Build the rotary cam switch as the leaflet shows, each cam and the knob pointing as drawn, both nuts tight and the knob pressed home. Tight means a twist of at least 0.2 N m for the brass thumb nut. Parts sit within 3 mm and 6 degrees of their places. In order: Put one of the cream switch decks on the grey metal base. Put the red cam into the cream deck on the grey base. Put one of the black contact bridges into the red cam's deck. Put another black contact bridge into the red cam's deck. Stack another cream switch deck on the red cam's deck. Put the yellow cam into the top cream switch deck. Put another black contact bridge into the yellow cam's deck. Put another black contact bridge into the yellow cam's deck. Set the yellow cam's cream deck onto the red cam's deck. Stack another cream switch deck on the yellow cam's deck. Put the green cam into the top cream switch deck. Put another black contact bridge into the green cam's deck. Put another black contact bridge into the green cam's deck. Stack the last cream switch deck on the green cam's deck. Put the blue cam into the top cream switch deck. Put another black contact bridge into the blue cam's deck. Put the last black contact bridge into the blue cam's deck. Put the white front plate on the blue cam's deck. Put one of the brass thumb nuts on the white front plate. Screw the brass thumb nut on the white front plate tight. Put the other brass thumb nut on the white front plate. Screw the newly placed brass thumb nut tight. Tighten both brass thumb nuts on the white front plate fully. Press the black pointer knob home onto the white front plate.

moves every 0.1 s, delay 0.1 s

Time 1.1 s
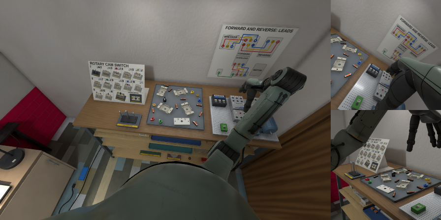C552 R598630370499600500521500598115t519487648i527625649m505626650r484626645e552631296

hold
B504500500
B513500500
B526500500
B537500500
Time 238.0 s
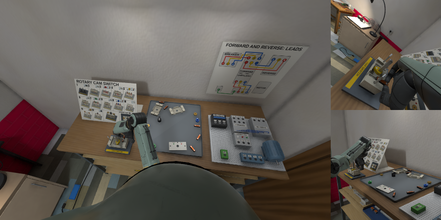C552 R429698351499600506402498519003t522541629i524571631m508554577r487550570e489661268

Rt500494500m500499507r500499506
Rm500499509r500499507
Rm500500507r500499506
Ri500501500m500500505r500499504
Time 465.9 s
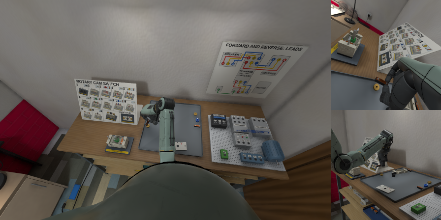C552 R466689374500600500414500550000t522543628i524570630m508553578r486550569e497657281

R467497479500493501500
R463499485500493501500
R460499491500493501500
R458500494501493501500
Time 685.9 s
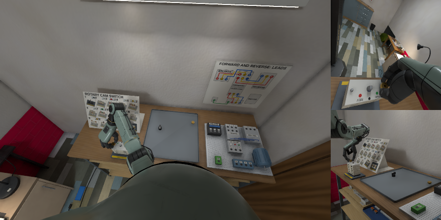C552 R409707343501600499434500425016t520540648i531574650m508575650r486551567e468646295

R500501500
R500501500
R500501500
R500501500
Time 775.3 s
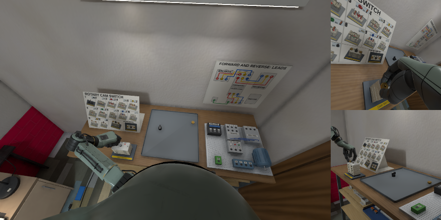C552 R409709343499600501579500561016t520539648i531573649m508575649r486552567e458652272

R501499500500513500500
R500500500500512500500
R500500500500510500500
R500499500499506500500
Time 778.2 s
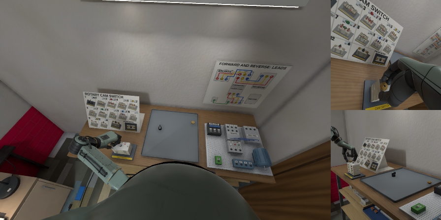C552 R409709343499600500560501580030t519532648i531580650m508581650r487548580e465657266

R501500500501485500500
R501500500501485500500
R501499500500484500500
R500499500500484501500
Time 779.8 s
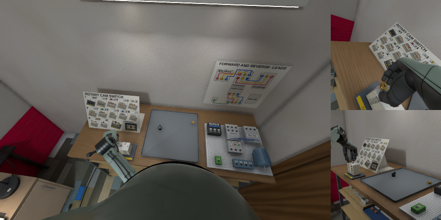C552 R410708343499600500464500593030t519532648i531580650m508581650r487548580e485663256

R501499500500482500500
R500499500500482501500
R500500501499482501500
R501501501499482500500
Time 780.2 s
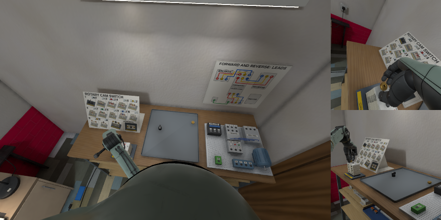C552 R409708343499600499437500577030t519532648i531580650m508581650r487548580e487663257

R501500501500482500500
R501500500500482500500
R500499500500482500500
R500499501500481500500
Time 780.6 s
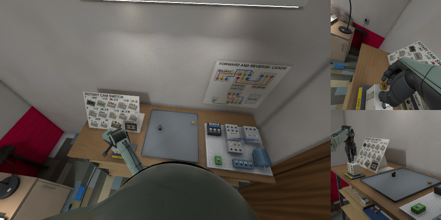C552 R410708343500600499418500557030t519532648i531580650m508581650r487548580e486662260

R501500501500481500500
R501501501499482500500
R500500500499482500500
R500500500500482500500
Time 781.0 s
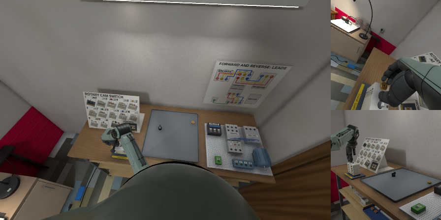C552 R410708343500600499406500534030t519532648i531580650m508581650r487548580e485661264

R500500500500483500500
R500499501499483500500
R501500501499482500500
R500500501500482500500
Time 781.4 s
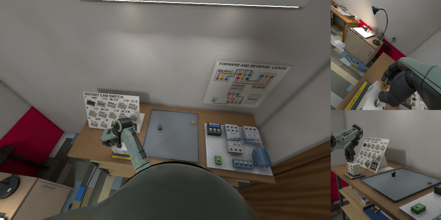C552 R409708343500600499400500507030t519532648i531580650m508581650r487548580e482660271

R500500501500483500500
R500500501499483500500
R500500500499483500500
R500500500500483500500
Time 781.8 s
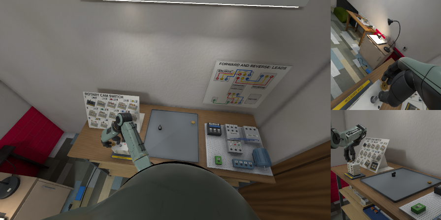C552 R409709343500600499403500476030t519532648i531580650m508581650r487548580e478656281

R500500500500483500500
R500500501500484499500
R500500501500484499500
R500500500499484500500
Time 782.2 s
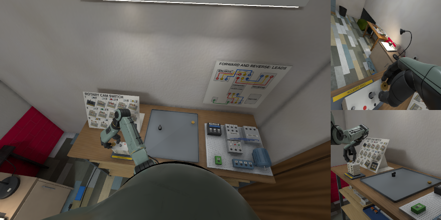C552 R409709343501600499411500455030t519532648i531580650m508581650r487548580e475653286

R500500500499484500500
R500500500500484500500
R500500500500485500500
R499499501500485500500
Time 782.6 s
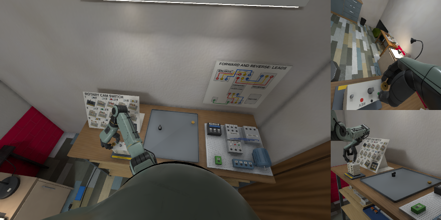C552 R409709343501600499427500432030t519532648i531580650m508581650r487548580e470647293

R499499501500485499500
R500500500500485499500
R500500500500486500500
R500500500500487500500
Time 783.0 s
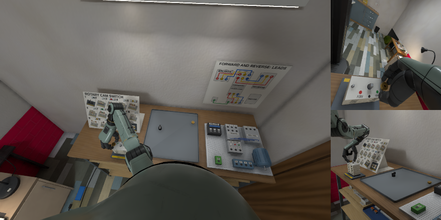C552 R409709343501600500442500418030t519532648i531580650m508581650r487548580e466643298

R500500500500487500500
R500500500500487500500
R499500500500487500500
R499500500500487499500
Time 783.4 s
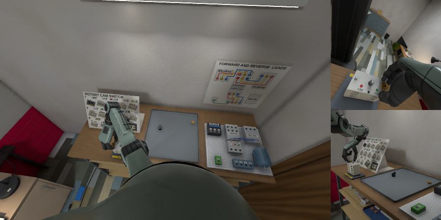C552 R409709343501600500460500408030t519532648i531580650m508581650r487548580e462639302

R500500500500488499500
R500500500500489500500
hold
hold
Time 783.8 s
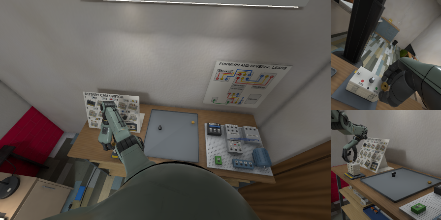C552 R409709343501600500478500402030t519532648i531580650m508581650r487548580e458634305

R501500500500500500500
hold
R500500500t500501500i500499500m500499500
Rt501502500i499499500r500500499
Rt501507499i499497499m500497499r500500497
Rt501511498i499495499m500495499r500500496
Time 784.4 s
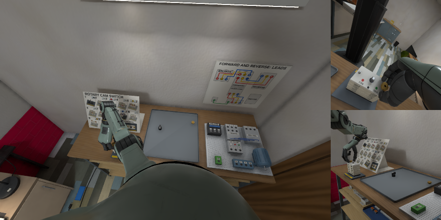C552 R409709343501600500479500402028t519533648i531579650m508580650r487549580e457634305

Rt501514497i499493499m500493498
Rr500500496
Rt501510497i500494499m500494498
R501499499500504500500m500493498r500500497
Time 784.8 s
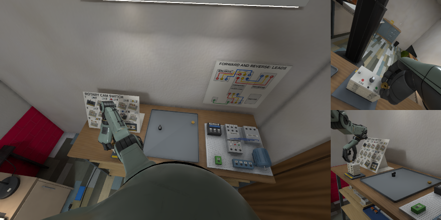C552 R409709343501600500479500402017t520540647i530575649m508577649r487549575e457634305

R501500500500510500500t501510497r500501497
R501500500500512500500t501511497i499495499r500501497
R500499500500512500500m500493498r500501497
R501500499500513500500i499494499r500501497
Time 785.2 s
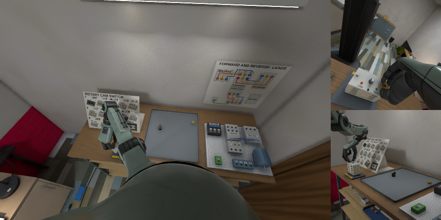C552 R409709343501600500466500406016t519540647i531574649m508576649r487550571e460637303

R501500500500514500500
R501500500500514500500
R500500500500514500500t503512497i499495498r500502499
R501500500500514500500
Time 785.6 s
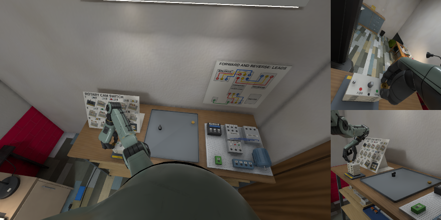C552 R409709343502600499447500415016t519540647i531573650m508576650r487550568e465641300

R501500500501514501500
R501500499501515500500
R501500499500515500500
R500500499500515500500
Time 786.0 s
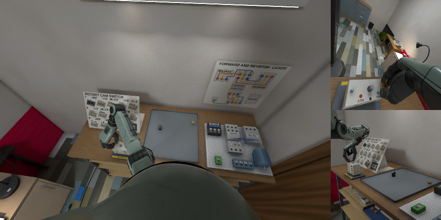C552 R409709343501600499427501431016t520540648i531574649m508576650r487552568e470648293

R500500499500516500500
R501500499500516501500
R501500499500516501500
R501500499500516500500
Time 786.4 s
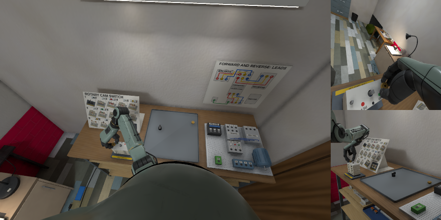C552 R409709343501600499414500449016t519540648i531574649m508576650r487552568e474651288

R501500499500516500500
R500500499500517500500
R500500500501517500500
R501500499501517500500
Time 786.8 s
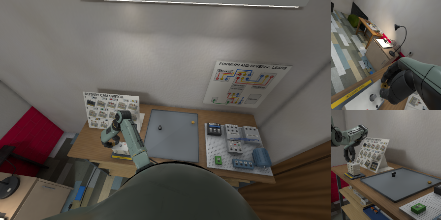C552 R409709343501600499403500476016t520540648i531574649m508576650r487552568e478656280

R501500499500517500500
R500500500500518500500
R500500499500518500500t504511497i498494498m499493497
R500500499501518500500
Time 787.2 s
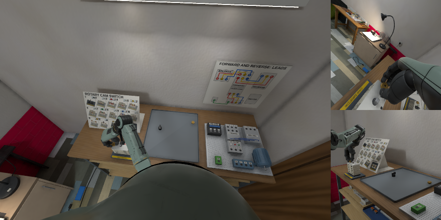C552 R409709343500600498400500503016t520540648i531574649m508576650r487552568e482659272

R500500499501518500500
R500500499500518500500
R501500499500517500500
R501500499500518500500
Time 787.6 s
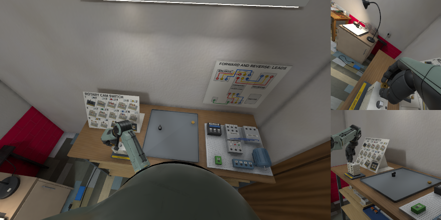C552 R409709343500600498405500530016t521540648i530575650m507575649r487552568e485661265

R500500499501518500500
R500500499501518500500
R500500499500518500500
R500500499500519500500
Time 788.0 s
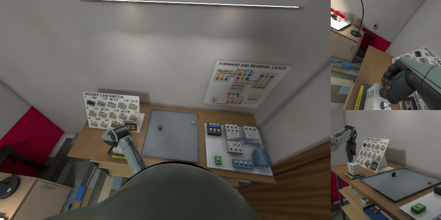C552 R409709343499600499417500555016t521540648i530575650m507575649r487552568e486662260

R500500499500519500500t501511497i499493498
R500499499500518500500
R500500500501518499500
R500500500501518499500
